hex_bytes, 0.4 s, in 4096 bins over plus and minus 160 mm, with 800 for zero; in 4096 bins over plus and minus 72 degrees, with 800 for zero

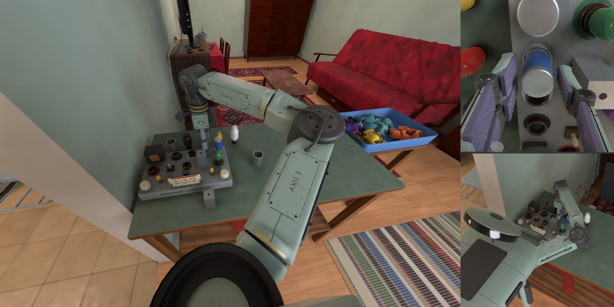R -108 418 482, 0 100 0, 18 0 -98, 42. Base. Camera 529, 0 71 70, 100 0 0

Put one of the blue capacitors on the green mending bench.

7FD80085A800800800A76800800800
